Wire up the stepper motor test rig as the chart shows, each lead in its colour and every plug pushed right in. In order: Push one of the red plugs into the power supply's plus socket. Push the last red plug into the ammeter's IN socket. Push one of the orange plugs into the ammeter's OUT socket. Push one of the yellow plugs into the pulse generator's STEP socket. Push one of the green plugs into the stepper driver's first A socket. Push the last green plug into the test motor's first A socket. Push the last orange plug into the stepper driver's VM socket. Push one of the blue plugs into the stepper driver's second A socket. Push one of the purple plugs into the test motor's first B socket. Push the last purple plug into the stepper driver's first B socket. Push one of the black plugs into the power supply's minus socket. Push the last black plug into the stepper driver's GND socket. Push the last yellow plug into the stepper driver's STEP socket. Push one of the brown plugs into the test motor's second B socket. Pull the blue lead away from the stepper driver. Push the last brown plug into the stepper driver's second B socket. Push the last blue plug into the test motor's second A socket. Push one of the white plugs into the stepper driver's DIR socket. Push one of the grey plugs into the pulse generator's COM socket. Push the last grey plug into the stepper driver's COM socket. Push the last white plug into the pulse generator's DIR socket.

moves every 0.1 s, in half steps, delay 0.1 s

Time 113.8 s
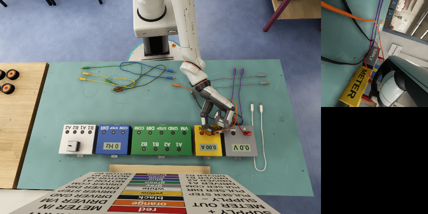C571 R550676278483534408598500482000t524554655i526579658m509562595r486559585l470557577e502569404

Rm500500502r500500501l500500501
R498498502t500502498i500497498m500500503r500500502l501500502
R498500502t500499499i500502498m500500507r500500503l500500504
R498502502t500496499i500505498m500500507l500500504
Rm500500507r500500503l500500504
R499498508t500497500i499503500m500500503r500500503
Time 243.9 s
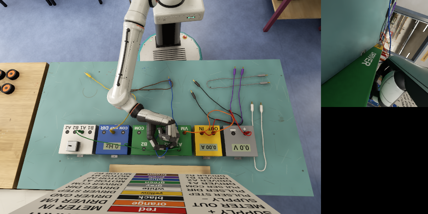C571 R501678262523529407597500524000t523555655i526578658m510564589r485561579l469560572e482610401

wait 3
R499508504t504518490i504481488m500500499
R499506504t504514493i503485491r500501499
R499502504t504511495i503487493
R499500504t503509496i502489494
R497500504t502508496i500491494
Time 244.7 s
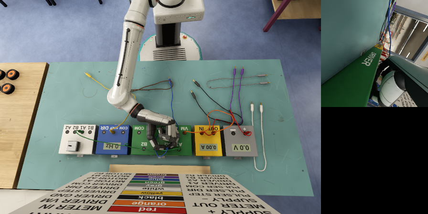C571 R501677262523529407597500524000t523555655i527578658m510564588r485562579l469560572e482609402

R497496504t502507497i500492496
Rt502506497
R498494502i501493496
Rt501505497m500500501r500499500
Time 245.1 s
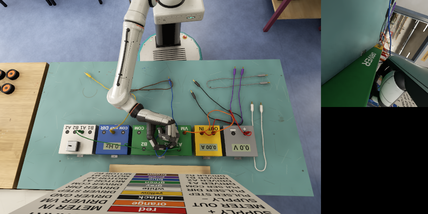C571 R500677262523529407597500524000t524554655i526578658m510564588r485562579l469560572e482609402

Ri501494497m500499502r500499501l501499501
Rr500499502
Rt501505498m500499502l501499502
Rm500500502
Rt501503498i501497497m500500503r500499502l501499502
R499496504t501498499i500502498m500496506r500498506l502497504
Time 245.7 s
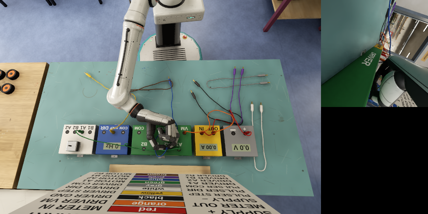C571 R500677262523529407597500524000t524554655i526578658m510563592r486560582l469558574e482609402

Rt500496499i499506498m499499507r500498511l501498506
R499498504t500495499m499500506r500498509
R499500508t500497500i499504500m500500504r500499506l500499503
R500498514m500500503l500500502
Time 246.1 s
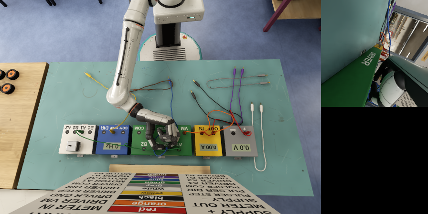C571 R500677262523529407597500524002t524549654i525584656m509561600r486557593l470556581e482608402

R496492522m500500503l500500503
R495488528m500500503
R494482537i500499500m500500503l501500503
R493476541m500501503
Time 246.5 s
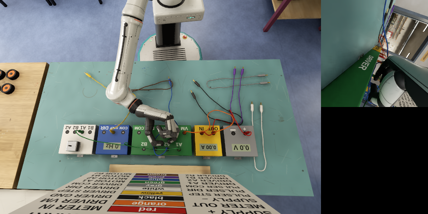C571 R499675268523529407597501524002t524549654i525585657m509561603r486557594l470555584e481601405

R491470539
R492470533
R494472525
R495478517
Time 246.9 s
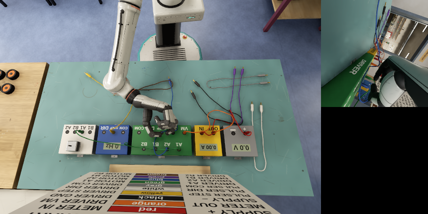C571 R497669275523529407597501524003t524549654i525584657m509562605r486557594l470555585e481592410

R498486510
hold
hold
R502492512502500498500t500499500i500501500
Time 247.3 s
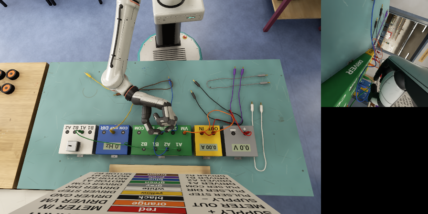C571 R497668276523529407597501524003t524549654i525584657m509562605r486557594l470555585e481591411

R504482525509502497500
R514474537513502496500
R529470545517500495500t500499500
R544472552523500494500
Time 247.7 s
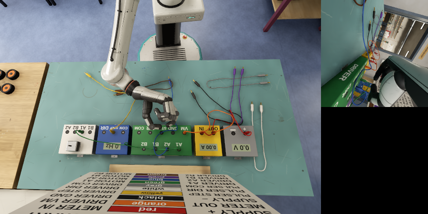C571 R500664284523537410597495523004t524548655i525585657m509562605r486557594l470555585e483583416

R552474555526500492500
R558478554528500492500
R559482548528500492500
R557482544530500493500
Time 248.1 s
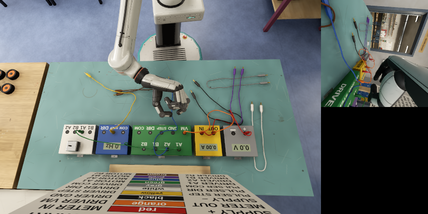C571 R512660296524553418597485520005t524548654i525585657m509562605r486557594l470555585e490572423

R556482540529500495500
R556484538529500495500
R559486536529502495500
R556486538527502494500
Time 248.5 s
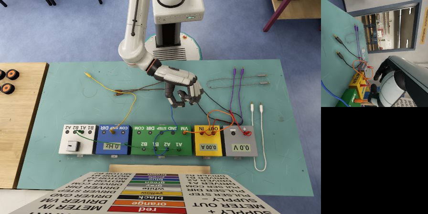C571 R525658305526569432596478514005t524548654i525585657m509562605r486557594l470555585e496567428

R554488542527504496500
R554492542529504497500
R556494542529504497500
R555496538527504498500
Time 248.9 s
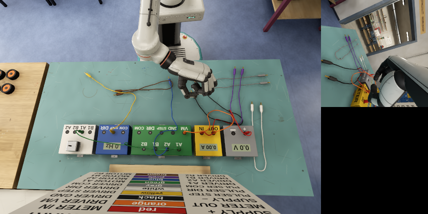C571 R537657315525581447596473505005t524548654i525585657m509562605r486557594l470555585e501562433

R555496536527506498500
R555496538527506498500
R554498540527506498500
R556500540526508500500
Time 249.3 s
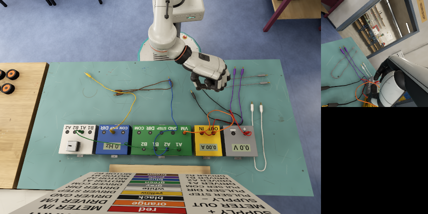C571 R549658323524590464596473494005t524548654i525585657m509562605r486557594l470555585e506560436

R558502540526508500500
R558504542526508500500
R556506542526508502500
R557510544526508502500
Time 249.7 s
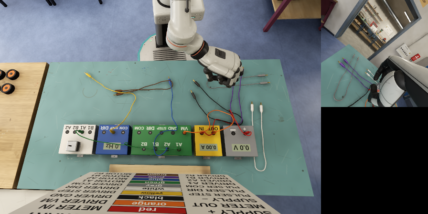C571 R562659333520596482596477482005t524548654i525585657m509562605r486557594l470555585e511559439

R559516548526506502500
R558522550526506504500
R554526552526508504500
R550532553524506504500
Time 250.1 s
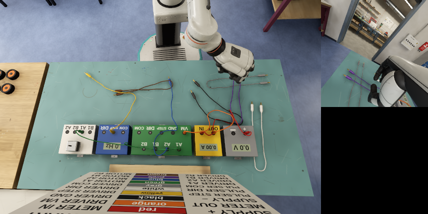C571 R575665345516599501595485473005t524548654i525585657m509562605r486557594l470555585e515559439

R548540551521506506500
R543548546521504506500
R539554543519502505500
R532560536517500505500
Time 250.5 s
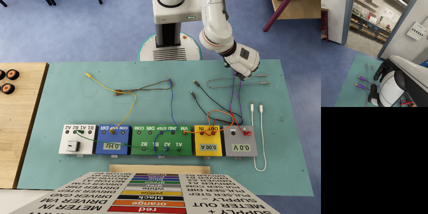C571 R585676356512598517595494468005t524548654i525585657m509562605r486557594l470555585e521561436

R525560531514496502500
R513556520510496502500
R504546511506498501500
R499534504504498501500
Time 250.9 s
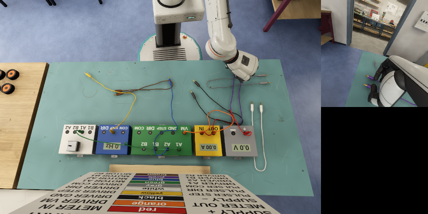C571 R589688361509596526595500470005t524548654i525585657m509562605r486557594l470555585e525567429

R498526502504500501500
R500518502
R498510502
R495504503
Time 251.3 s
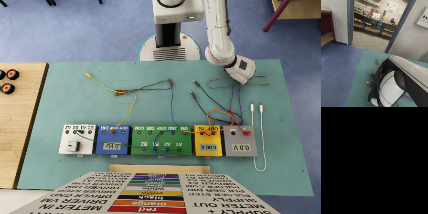C571 R589693362508596528595501470005t524548654i525585657m509562605r486557594l470555585e525569427

R491502503
R487502506
R481500507
R478498509
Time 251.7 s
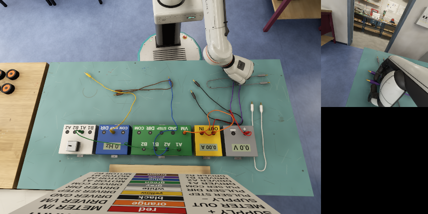C571 R586694362508596528595500470005t524548654i525585657m509562605r486557594l470555585e524568427

R479496507
R481496507
R483496505
R493490503
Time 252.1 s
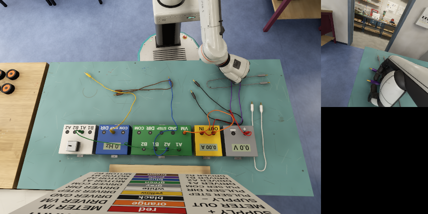C571 R582694364509596528595500470005t524548654i525585657m509562605r486557594l470555585e523567428

R504482501
R510480500
R513482496
R523484494
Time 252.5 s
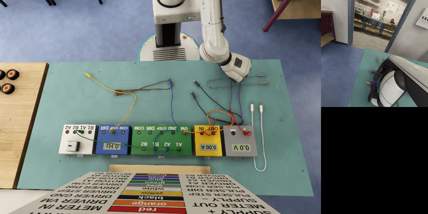C571 R584690363508596528595500470005t524548654i525585657m509562605r486557594l470555585e523566429

R532486493
R537490494
R541496497
R535504496
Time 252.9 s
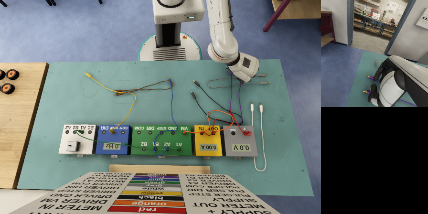C571 R593688361508596528595501470005t524548654i525585657m509562605r486557594l470555585e527568428

R529508497
R519508497
R510508500
R504504501
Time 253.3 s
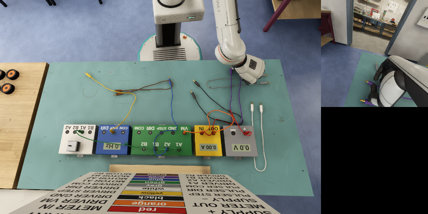C571 R598691360508596528595501470005t524548654i525585657m509562605r486557594l470555585e529570426

hold
hold
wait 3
R496498501
hold
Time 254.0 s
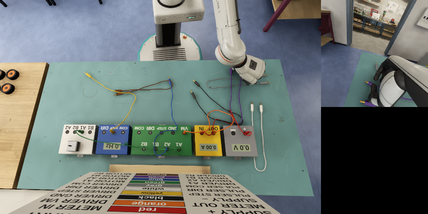C571 R598691360508596528595500470005t524548654i525585657m509562605r486557594l470555585e529570426

hold
hold
R498500502
R500504502
R500508502
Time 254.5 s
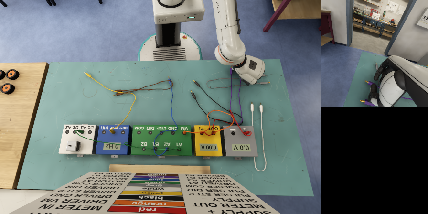C571 R598692360508596528595500470005t524548654i525585657m509562605r486557594l470555585e529570426

R502510502
R502512502
R500512500
R500510500
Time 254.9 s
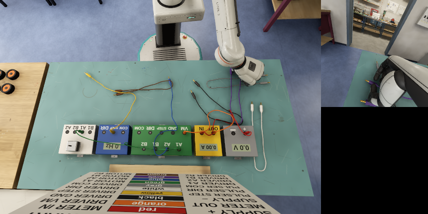C571 R598694360508596528595501470005t524548654i525585657m509562605r486557594l470555585e530572425

R500506502
hold
R497504504
hold
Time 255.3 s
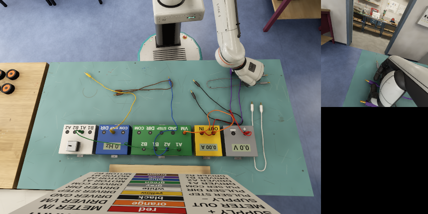C571 R599695360508596528595501470004t525548654i525585657m509562605r486557594l470555585e530572425

Rt499505500i500495500
hold
Ri501495500
Rt500497500i500495500
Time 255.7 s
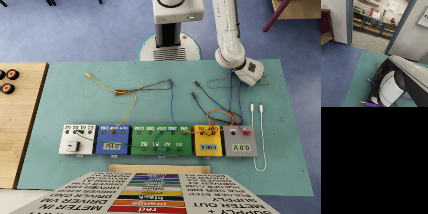C571 R599695360508596528595501470000t524553654i526581657m509562605r486557594l470555585e530572425

Rt500499500i500499499l500500499
Rt501502499i501498498m500500496r500500496l500500497
Rt501504499i500499499m500499495l501500496
Ri500498499m500500495r500500496l501501496
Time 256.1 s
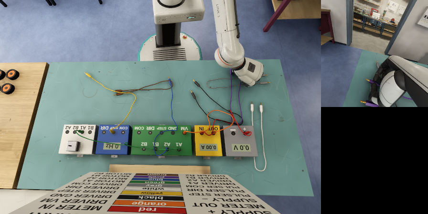C571 R598696360508596528595501470000t525552654i526580656m509562602r486557591l470555582e530572425

Rm500500495r500500496l501501496
Rt500503499m500500496r500500496
Rm500500496r500501496l500501497
Rm500500496r500501496l500501497
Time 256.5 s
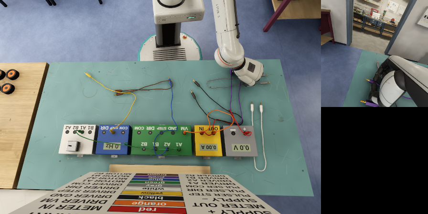C571 R598696360508596528595500470000t524553654i526580656m509562596r486557586l470557578e530572424

Rm500501496l500501497
Rr500501497
Rm500501498r499502498l500501498
hold
hold
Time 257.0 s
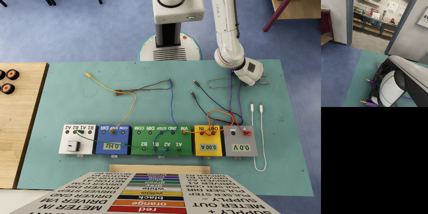C571 R598696360508596528595500470000t524553654i526580656m509563592r486559582l469559574e530572425

R498490500
R498482500
R498478500i500498500r500501500
R500480502t500501500i500499500m500500501l500500501
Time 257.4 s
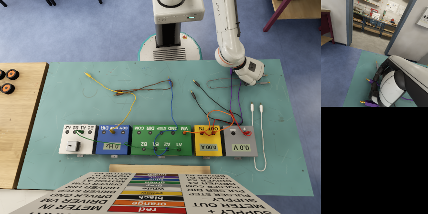C571 R598693360508596528595500470000t524554654i526579656m509563591r486559582l469559574e530571426

R498480502m500500503r500500502l501499502
R498482502m500500504r500499503l501499503
R498486502
Rr500500502
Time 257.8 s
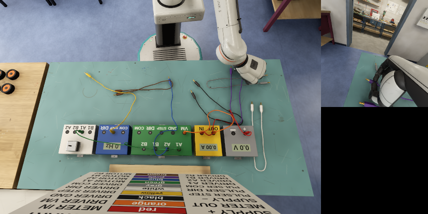C571 R598689360508596528595500470000t524554654i526579656m510563595r486559585l470558577e529570427

Rm500500501r500500501
Rl500500501
R498496502t500502499i500498499
R498486502498500500500t501504499i501496499m500500498r500501498l500500499
R498474500496500497500m500501496r500501496l500501497
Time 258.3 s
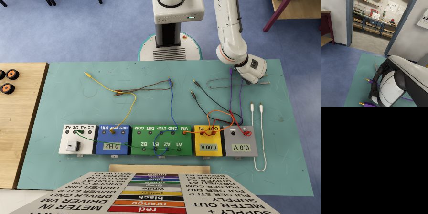C571 R598688360508596527595500470000t525554654i526579656m510563595r486559585l469558577e529569427

R501458496492500497500m500500496
R500444490488500496500t500505498i500495498m500501496r500501496l501501497
R498432489487498496500l500501498
R496428487485498493500l500501498
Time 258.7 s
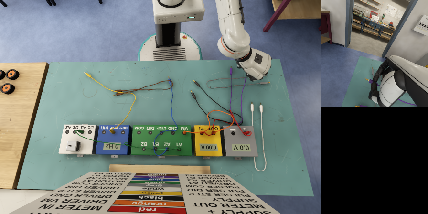C571 R599677358511597520595495470000t525554654i526579657m510564590r486560580l469559573e527564433

R496426487483498493500r499501499
R496426487481498493500
R496426485481498493500
R494424485481498493500
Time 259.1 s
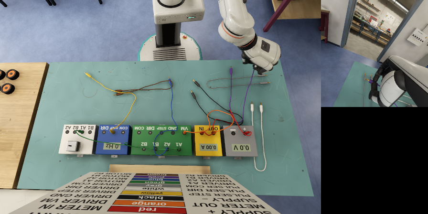C571 R599661353516598506595486473000t525554654i526578657m510564590r485561580l469560572e523559441

R493424483481500493500
R493426481481500493500
R495430479479498492500
R495434479479498494500
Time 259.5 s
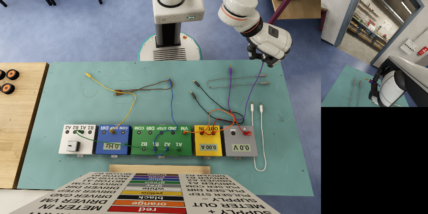C571 R598645348522597491594477477000t525554654i526578657m510564590r485561580l469560572e520555448

R495434479479498494500
R493432479479498494500
R494432477479500494500
R496432475477500494500
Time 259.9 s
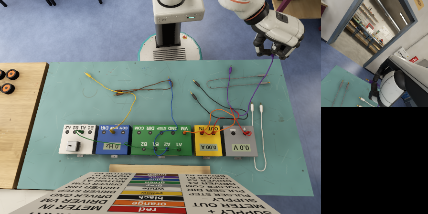C571 R598631341526593475593469482000t525554654i526578657m510564590r485561580l469560572e517553453

R494432475477500494500
R490432474478500496500t501506497i501495497
R490432474478500496500t501507497i501494497
R492434474476500496500t501505498i501496498m500500499
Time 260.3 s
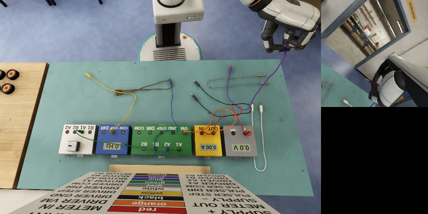C571 R597616334529587460593464488000t525554654i526578657m510564590r485561580l469560572e516551457

R492432472476500496500
R492434474478500496500t501506497i501495497
R492434474476502496500
R492432476476502496500t501507497i501494497
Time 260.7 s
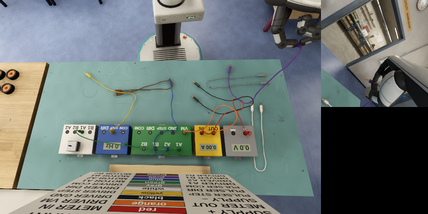C571 R596601327531578445591460495000t525554655i526578657m510564589r485561580l469560572e515551459

R492432476478500498500t501506497i501495497
R490434476478502498500t501505498i501496498
R488436478478502498500t501506497i501494497
R485434479476502498500t501507496
